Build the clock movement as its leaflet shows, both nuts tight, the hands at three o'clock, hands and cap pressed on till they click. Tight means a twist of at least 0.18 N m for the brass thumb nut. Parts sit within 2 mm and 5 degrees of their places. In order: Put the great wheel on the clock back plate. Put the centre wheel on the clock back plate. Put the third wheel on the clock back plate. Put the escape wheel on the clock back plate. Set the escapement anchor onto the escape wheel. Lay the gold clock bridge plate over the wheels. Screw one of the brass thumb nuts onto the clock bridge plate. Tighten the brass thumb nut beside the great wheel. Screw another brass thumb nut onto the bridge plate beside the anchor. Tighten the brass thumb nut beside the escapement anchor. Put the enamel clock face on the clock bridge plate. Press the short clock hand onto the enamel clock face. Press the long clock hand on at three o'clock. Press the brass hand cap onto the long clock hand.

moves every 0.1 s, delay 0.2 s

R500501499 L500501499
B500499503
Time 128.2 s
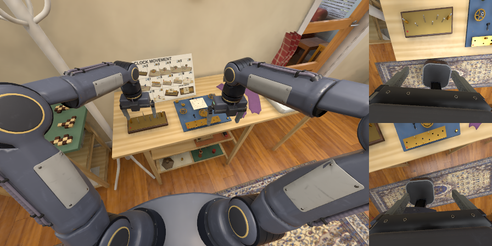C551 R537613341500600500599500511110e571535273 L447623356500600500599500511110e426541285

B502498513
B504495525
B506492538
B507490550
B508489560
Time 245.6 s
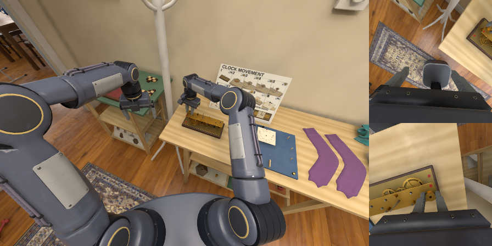C551 R505664401500600500424500565025e541582335 L447623356500600500599500511110e426541284

R502501498500558499500
R502501498500558499500
R502501498500558499500
R502501498500558500500
R502501498500558500500
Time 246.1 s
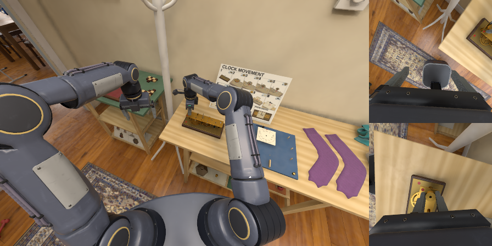C551 R505664401500600500527500596025e537579334 L447623356500600500599500511110e426541284

R502501498499558499500
R502501498499558499500
R502501498500558499500
R502501498500558500500
R501501498500557500500
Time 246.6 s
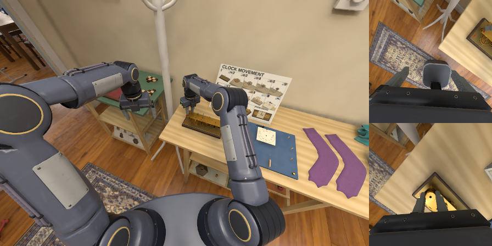C551 R505664401500600500593500537025e533578333 L447623356500600500599500511110e426541284

R501501498500557500500
R501501498500557500500
R501501498500558500500
R501501498500559500500
R501501498500558499500
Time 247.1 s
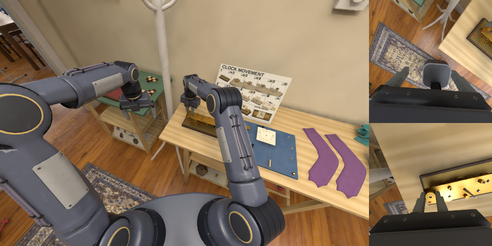C551 R505664401500600500580501440025e528577331 L447623356500600500599500511110e426541284

R500501498500558499500
R500501498500558500500
R500501498500557500500
R500501498500558500500
R501501498500557500500
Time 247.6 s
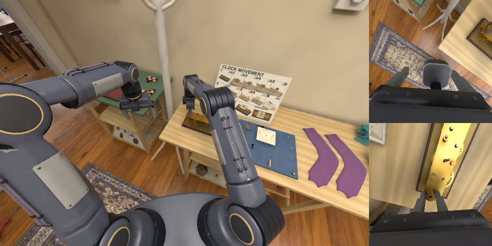C551 R505664401500600500477500403025e521577329 L447623356500600500599500511110e426541284

R501501499500554500500
R501501499500540500500
R501501499500527500500
R501501499500519500500
R501501499500516499500e493506500
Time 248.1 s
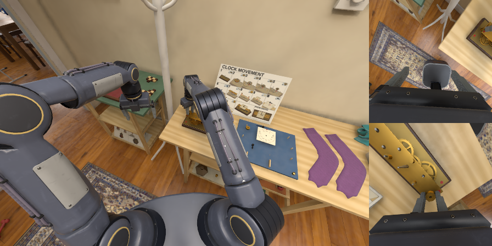C551 R505664401500600500412500452025e517577328 L447623356500600500599500511110e426541284

R501502498499517499500e479513497
R502502498499517499500e465522494
R501501499500514499514e467523493
R501501499501507499508e481516496
hold
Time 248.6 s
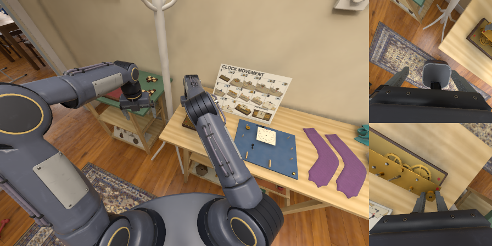C551 R505664401500600499401500486025e506584326 L447623356500600500599500511110e426541284

hold
hold
hold
hold
hold
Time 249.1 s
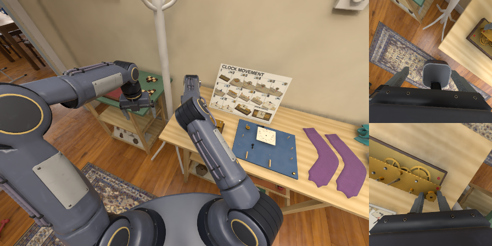C551 R506664401500600500401500489033e504585325 L447623356500600500599500511110e426541284

R500500499500477500500
R500500499500454500500
R500500499500443500500
R500500498500443500500e506497503
R499500499500444500500
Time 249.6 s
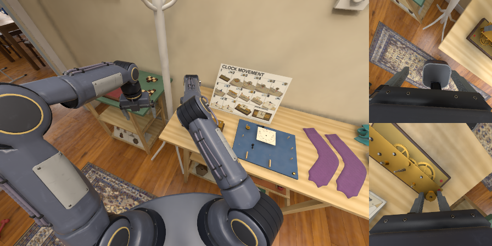C551 R506664401500600500414501449033e505584325 L447623356500600500599500511110e426541284

R499500499500443500500
R500500499500443500500
R500500498500443500500
R500500498500443500500
R500500499500442500500
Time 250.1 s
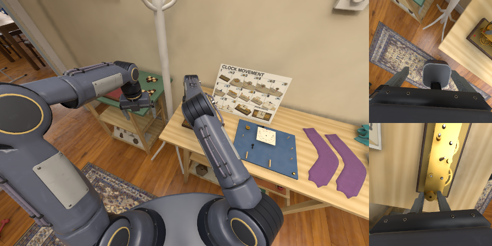C551 R505664401500600500508500400033e510580326 L447623356500600500599500511110e426541284

R500500499499443500500e509500503
R500500499499444500500
R500501498500443500500
R500501499500443500500
R500500499500444500500
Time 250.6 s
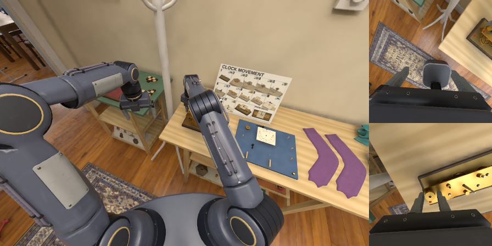C551 R506664401500600500590500457033e515578328 L447623356500600500599500511110e426541284

R500500499500443500500
R500500498500443500500e507500503
R500501498500444500500
R499500499500443500500
R500500499500443500500
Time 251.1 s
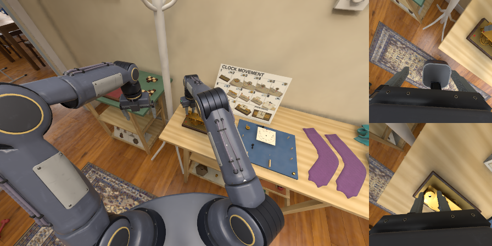C551 R506664401500600500584500555033e519577329 L447623356500600500599500511110e426541284

R500500499500444500500
R500501498500444500500
R499501498500443500500
R499501499500443500500
R500500499500443500500
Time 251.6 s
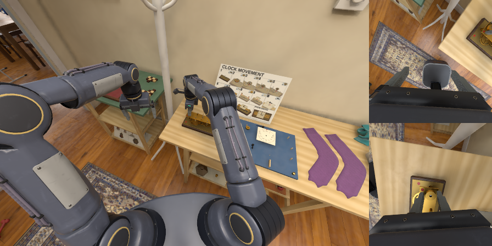C551 R506664401500600500506500600033e524577330 L447623356500600500599500511110e426541284

R500500499500443500500
R500500499500443500500e507503503
R500501499500443500500
R499500498500443500500
R500500498500447500500
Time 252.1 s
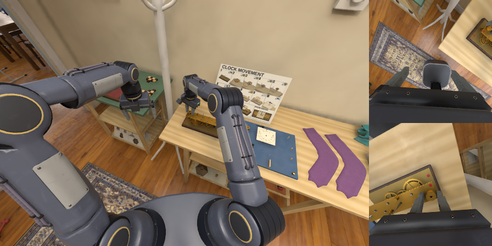C551 R505664401501600500412501547033e530578332 L447623356500600500599500511110e426541284

R500500499500460500500
R499501499500475500500
R499501499500483500500
R500501499500485501500
R500501498500485500500e509506503
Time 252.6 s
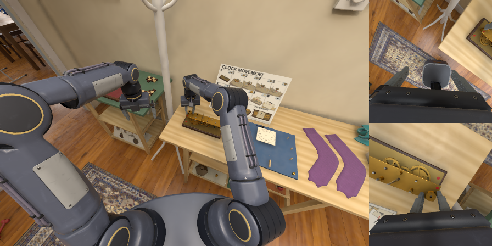C551 R505664401501600500401501486033e533578333 L447624356500600500599500511110e426541284

R499501497500485500500e522512507
R499501498500485500467e532521511
R501499500500490500500e525520509
R501500500500496500500
hold
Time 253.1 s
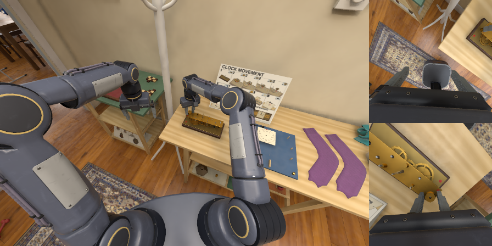C551 R505664401501600500409500460033e544584336 L447623356500600500599500511110e426541284

R499500499
hold
hold
hold
hold
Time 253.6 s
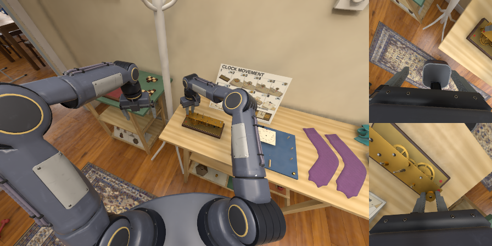C551 R505664401500600499409500459025e545585337 L447623356500600500599500511110e426541284

R500500499501521500500
R500501500501543500500
R500501500500554500500
R500501500500554499500
R501501500500554499500
R501501500501555499500
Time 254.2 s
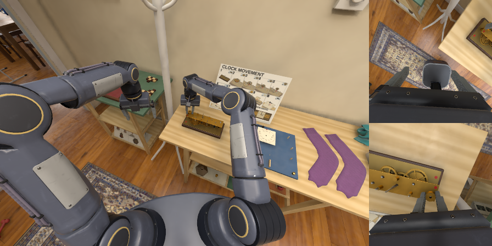C551 R505664401500600499401500516025e544583336 L447623356500600500599500511110e426541284

R501501500501555499500
R502501500501555499500
R502500499500554499500
R502500499500554500500
R502500499500555499500
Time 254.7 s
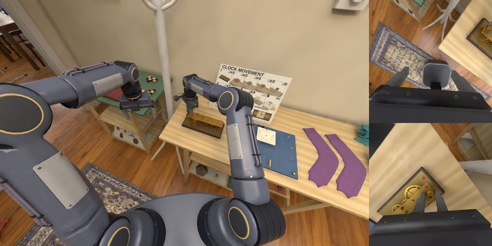C551 R505664401500600500467500594024e539581335 L447623356500600500599500511110e426541284

R502500498500554499500
R502500498500555499500
R502500498500554499500e494499499
R502500498500555499500
R502500497500555499500
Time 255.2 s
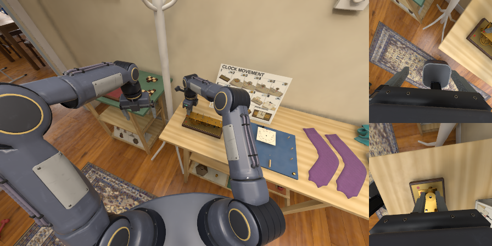C551 R505664401500600500560500580024e535579333 L447623356500600500599500511110e426541283

R502500497500555500500
R502500497499554500500
R502500497499554500500
R501500497499554499500
R501500497499554499500
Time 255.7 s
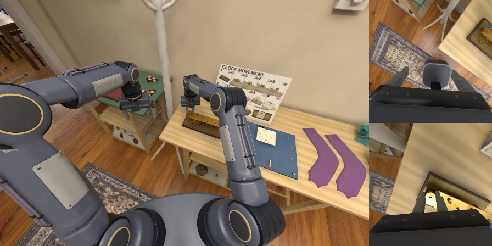C551 R506664401499600501600501494024e531577332 L447624356500600500599500511110e426541283

R501500497500554500500
R501500497500554500500
R501500497500554500500
R500500497500555500500
R500500498500555500500
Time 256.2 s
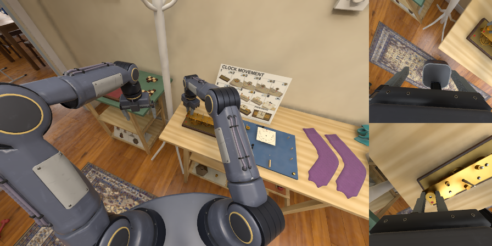C551 R506665401500600501551501414024e526577330 L447624356500600500599500511110e426541284

R500500498500554500500
R500500498500552500500
R500500499500547500500
R500500499500539500500
R500500499500536500500
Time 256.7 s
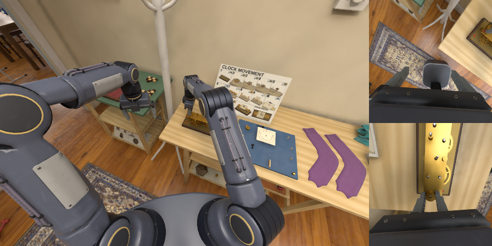C551 R505665401500600500461500408024e521577329 L447624356500600500599500511110e426541284

R500501499500535500500
R500501499500534500500
R500501499500533499500
R500501499500521499500
R501501499500509500500
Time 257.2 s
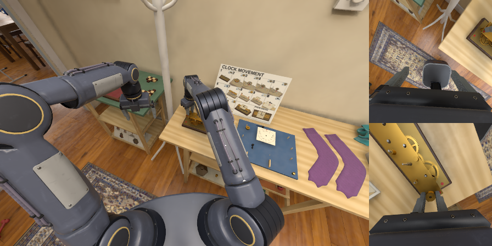C551 R505665401500600500415500448025e517578329 L447624356500600500599500511110e426541284

hold
hold
R501501499500500500514
R501501499500500500509
hold
hold
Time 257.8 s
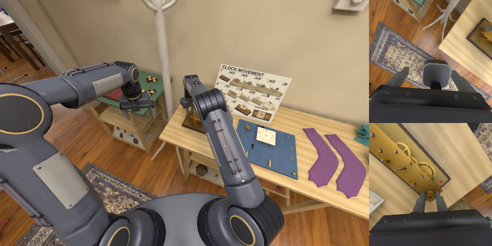C551 R505665401500600500411500454025e517578329 L447624356500600500599500511110e426541284

hold
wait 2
R499500499
R499500499500500500505
hold
R500499498
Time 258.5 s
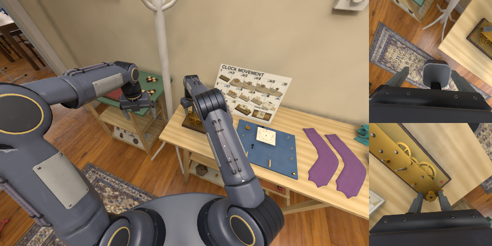C551 R505665401500600500411500454034e517578329 L447624356500600500599500511110e426541284

R500493498
R500485499
R503473498501497500500
R509465496500492500506
R520469494500483500500
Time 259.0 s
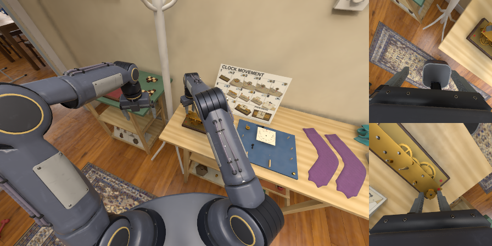C551 R506659401500600500412500453034e518575327 L447624356500600500599500511110e426541284

R531481492500473500500
R542492490500464500500
R548497488500459500500
R551501487500457499500
R550501488500457499500
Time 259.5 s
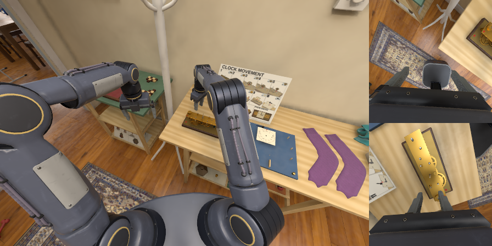C551 R521649398500600500440500420040e526566324 L447624356500600500599500511110e426541284

R551500489500456500500
R550500489500457500500
R550500489500456500500
R550500489499456500500
R551500489499457500500
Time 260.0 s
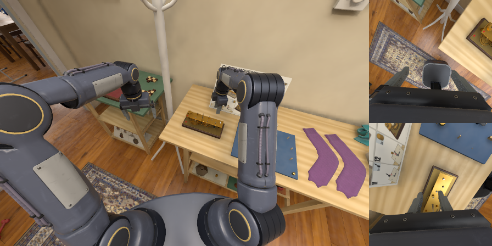C551 R550649392500600501522501403040e549558320 L447623356500600500599500511110e426541284

R551503488500456499500
R551511488500456500500
R551519489500456500500
R550529489500457500500
R550536488500457499500
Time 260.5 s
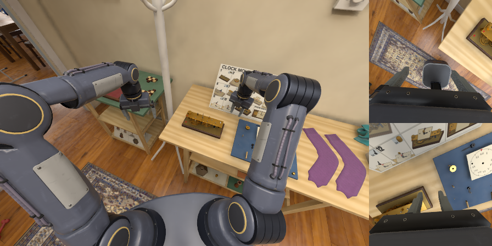C551 R577653387500600500584500446040e567559317 L447623356500600500599500511110e426541284

R542538490500463500500
R533536493500470500500
R521526496501481500500
R510515497501490499500
R502507498
